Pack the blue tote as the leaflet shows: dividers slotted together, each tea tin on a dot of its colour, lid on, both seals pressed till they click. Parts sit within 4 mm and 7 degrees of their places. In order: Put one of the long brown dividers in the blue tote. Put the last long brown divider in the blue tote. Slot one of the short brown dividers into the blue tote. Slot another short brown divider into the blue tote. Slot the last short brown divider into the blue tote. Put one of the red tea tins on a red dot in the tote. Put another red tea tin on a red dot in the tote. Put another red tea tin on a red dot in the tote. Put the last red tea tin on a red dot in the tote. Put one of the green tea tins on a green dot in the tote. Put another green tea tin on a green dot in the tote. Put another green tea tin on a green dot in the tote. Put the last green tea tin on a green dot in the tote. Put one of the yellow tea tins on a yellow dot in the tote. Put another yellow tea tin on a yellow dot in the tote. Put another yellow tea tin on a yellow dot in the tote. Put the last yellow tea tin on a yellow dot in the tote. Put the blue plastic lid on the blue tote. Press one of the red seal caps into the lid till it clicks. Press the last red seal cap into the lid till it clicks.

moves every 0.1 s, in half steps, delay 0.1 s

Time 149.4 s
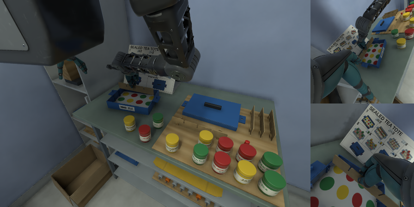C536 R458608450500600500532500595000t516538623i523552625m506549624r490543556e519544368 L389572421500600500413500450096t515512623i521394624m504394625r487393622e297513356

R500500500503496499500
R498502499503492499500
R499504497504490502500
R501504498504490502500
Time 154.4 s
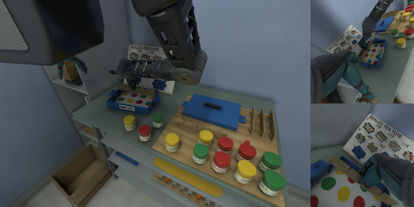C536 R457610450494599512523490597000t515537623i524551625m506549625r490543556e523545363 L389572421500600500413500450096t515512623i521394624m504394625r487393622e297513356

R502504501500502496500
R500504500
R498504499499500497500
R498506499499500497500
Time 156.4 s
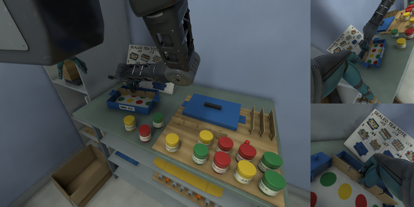C536 R457618450502599510522489597000t515537623i524551625m506549625r490543556e518547364 L389572421500600500413500450096t515512623i521394624m504394625r487393622e297513356

R498514499
R498514499
R500514500
R499510502
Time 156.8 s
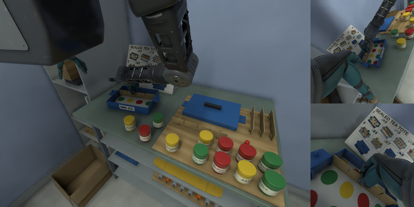C536 R457621450502599510522489597000t515537623i524551625m506549625r490543556e517548364 L389572421500600500413500450096t515512623i521394624m504394625r487393622e297513356

R499506502
hold
hold
Rt500516494m499490493
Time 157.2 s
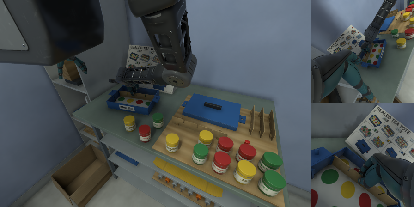C536 R457622450502599510522489597000t515537623i524551625m506549625r490543556e516548364 L389572421500600500413500450096t515512623i521394624m504394625r487393622e297513356

hold
Rt500512496i498495498m499492495
Rt500504499i499498500m498497499
Rt500499500i500501500m499501501
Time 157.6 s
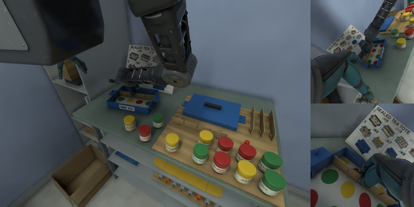C536 R457622450502599510522489597000t516537623i524551625m507549624r490543556e516548364 L389572421500600500413500450096t515512623i521394624m504394625r487393622e297513356

Rt500497500i501503500m499503501
Rt500496500i501507501m500505500
Rt499489500i501515500m500517499r500498504
Rt499491501i500512500m500514500r500497506
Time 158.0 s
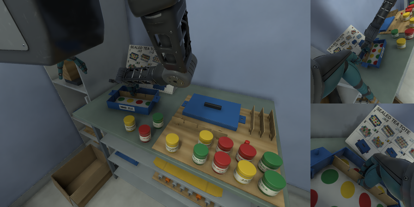C536 R457622450502599510522489597011t515531624i525558626m506556625r490542557e516548364 L389572421500600500413500450096t515512623i521394624m504394625r487393622e297513356

Rt500496501i499508500r500498508
hold
Rr500500504
Rt500501500
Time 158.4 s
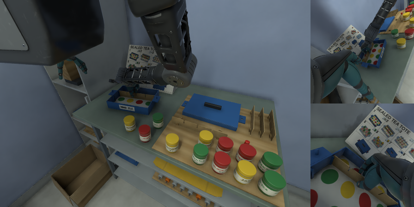C536 R457622450502599510522489597024t515527624i524566626m506566625r490540565e516548364 L389572421500600500413500450096t515512623i521394624m504394625r487393622e297513356

hold
hold
R501486498
R501472498
R502456501e519488507
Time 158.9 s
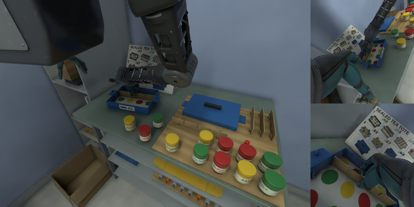C536 R457619450502599510522489597024t515527624i524566626m506566625r490540566e518547364 L389572421500600500413500450096t515512623i521394624m504394625r487393622e297513356

R503444499498500499500
R519444485498502499500
R534456468497504501500
R551478452497506501500
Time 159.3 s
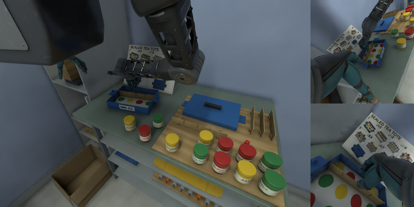C536 R461608447502600510524490597024t515527624i524566626m506566625r490540566e525545362 L389572421500600500413500450096t515512623i521394624m504394625r487393622e297513356

R560494443497506501500e560488456
R564500438497506501500
R568500440497506501500
R566502439497508501500
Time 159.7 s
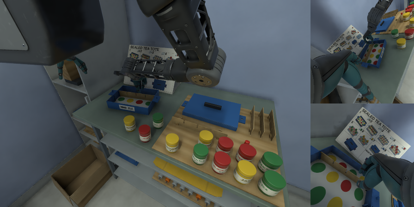C536 R474607434502600508528492596024t515527624i524566626m506566625r490540566e538542351 L389572421500600500413500450096t515512623i521394624m504394625r487393622e297513356

R563500440497508501500
R563500440497506501500e551470452
R563500440497506501500
R563500440497506501500
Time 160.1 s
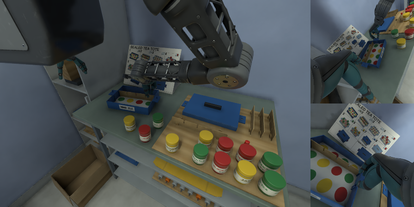C536 R486607423501600506532494594024t515527624i524566626m506566625r490540566e546538342 L389572421500600500413500450096t515512623i521394624m504394625r487393622e297513356

R563500440497508501500
R565500441498508499500
R565500441498506499500e541450453
R563500440497506501500
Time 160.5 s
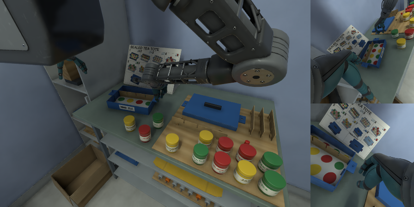C536 R502607408501600505538495592024t515527624i524566626m506566625r490540566e558527328 L389572421500600500413500450096t515512623i521394624m504394625r487393622e297513356

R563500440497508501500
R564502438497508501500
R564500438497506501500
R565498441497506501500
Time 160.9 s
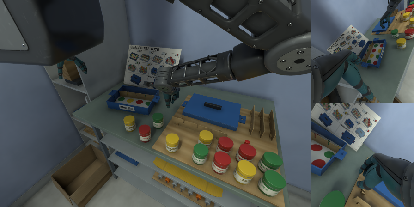C536 R516607395501600503542497590024t515527624i524566626m506566625r490540566e565515318 L389572421500600500413500450096t515512623i521394624m504394625r487393622e297513356

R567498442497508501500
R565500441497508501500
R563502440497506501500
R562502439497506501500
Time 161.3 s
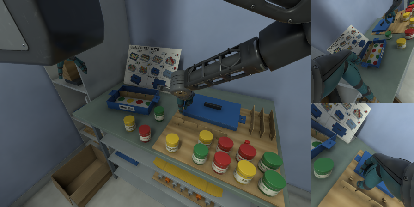C536 R530607382500600501547499588024t515527624i524566626m506566625r490540566e569501311 L389572421500600500413500450096t515512623i521394624m504394625r487393622e297513356

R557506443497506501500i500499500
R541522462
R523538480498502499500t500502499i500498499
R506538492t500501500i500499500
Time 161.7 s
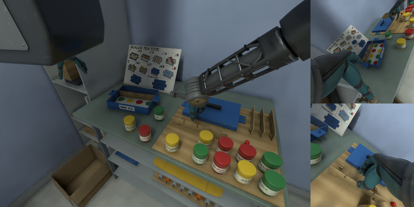C536 R539612373500600500550500587023t515528624i524565626m506566625r490540566e569496309 L389572421500600500413500450096t515512623i521394624m504394625r487393622e297513356

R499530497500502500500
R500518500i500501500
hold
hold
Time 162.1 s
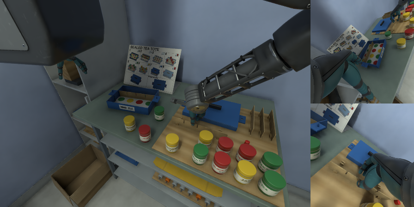C536 R539616373500600500550500586022t515528624i524565625m506566625r490540566e569499309 L389572421500600500413500450096t515512623i521394624m504394625r487393622e297513356

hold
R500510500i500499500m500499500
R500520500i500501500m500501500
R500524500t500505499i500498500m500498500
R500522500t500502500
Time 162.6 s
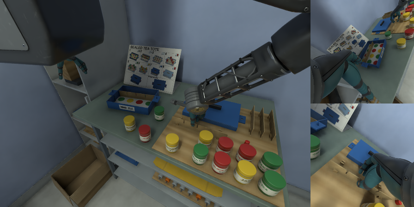C536 R539619373500600500550500586022t515528624i524566625m506566625r490540566e568502309 L389572421500600500413500450096t515512623i521394624m504394625r487393622e297513356

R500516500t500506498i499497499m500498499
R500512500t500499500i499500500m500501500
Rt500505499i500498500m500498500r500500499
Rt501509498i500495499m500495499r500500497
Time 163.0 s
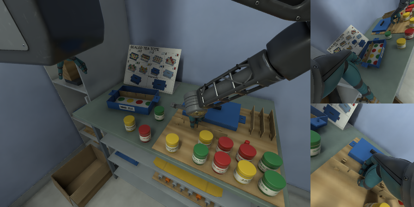C536 R539622373500600500550500586017t515532623i523563625m506564625r490540566e567504310 L389572421500600500413500450096t515512623i521394624m504394625r487393622e297513356

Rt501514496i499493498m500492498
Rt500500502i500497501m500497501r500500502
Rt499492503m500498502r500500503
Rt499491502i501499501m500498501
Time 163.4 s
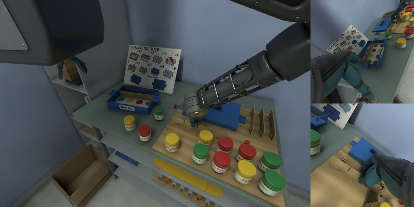C536 R539622373500600500550500586005t516539623i523558625m506559625r490540565e567504310 L389572421500600500413500450096t515512623i521394624m504394625r487393622e297513356

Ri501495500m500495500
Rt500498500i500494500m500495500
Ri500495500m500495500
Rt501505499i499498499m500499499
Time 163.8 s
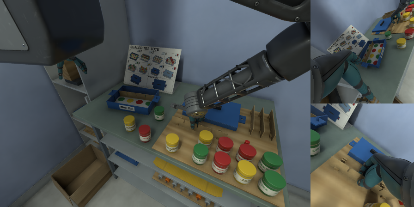C536 R539622373500600500550500586007t515532624i524554626m506554625r490540566e567504310 L389572421500600500413500450096t515512623i521394624m504394625r487393622e297513356

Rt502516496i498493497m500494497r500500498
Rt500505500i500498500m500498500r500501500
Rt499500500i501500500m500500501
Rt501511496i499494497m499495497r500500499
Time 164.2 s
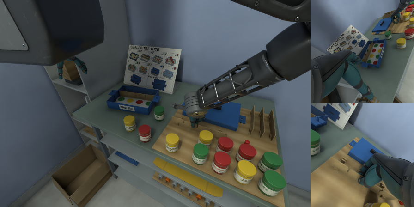C536 R539622373500600500550500586000t515536624i523551625m506552625r490540565e567504310 L389572421500600500413500450096t515512623i521394624m504394625r487393622e297513356

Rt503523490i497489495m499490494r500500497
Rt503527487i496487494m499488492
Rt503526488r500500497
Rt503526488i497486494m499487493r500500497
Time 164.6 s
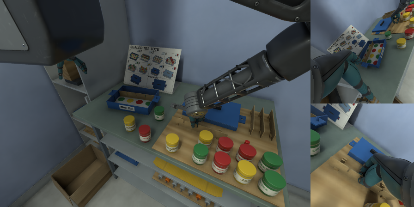C536 R539622373500600500550500586000t515538623i522551625m506551624r490541563e567504310 L389572421500600500413500450096t515512623i521394624m504394625r487393622e297513356

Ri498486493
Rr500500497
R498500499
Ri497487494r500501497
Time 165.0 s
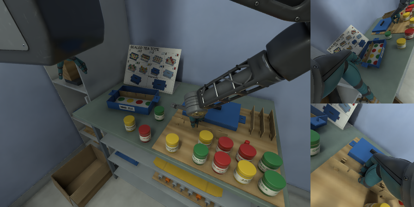C536 R539622373500600500550500586000t515538623i522550624m506550624r490541559e567504310 L389572421500600500413500450096t515512623i521394624m504394625r487393622e297513356

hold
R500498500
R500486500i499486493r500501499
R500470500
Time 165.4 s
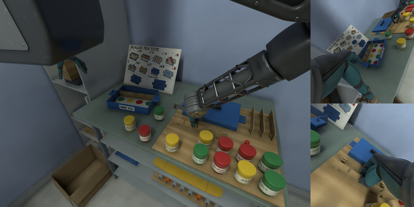C536 R539621373500600500550500586000t514538623i519550624m506550624r490542557e568503310 L389572421500600500413500450096t515512623i521394624m504394625r487393622e297513356

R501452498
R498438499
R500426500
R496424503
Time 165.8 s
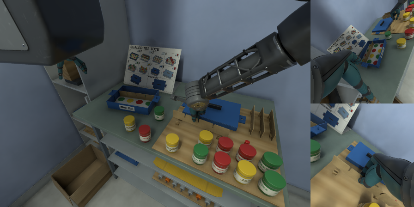C536 R539608373500600500550500586000t514538623i517550624m506550624r490542556e570492308 L389572421500600500413500450096t515512623i521394624m504394625r487393622e297513356

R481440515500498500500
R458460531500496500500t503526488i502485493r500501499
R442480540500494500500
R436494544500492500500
